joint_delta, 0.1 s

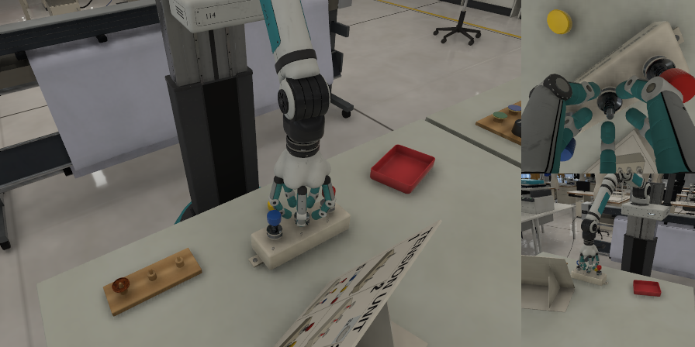R joints 6 62 78 0 40 -12, 680 -70 86, 0 0 -100, 99 11 0, 43, tips 0 -29 146, 27 -9 147, 18 24 147, -17 23 146, -27 -9 147. Torso joints 865. Camera 1174 -367 628, -73 31 -61, 43 90 -5

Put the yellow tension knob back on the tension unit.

R500494503500503500499t500500500i500500500m500499500r500500500l500500500
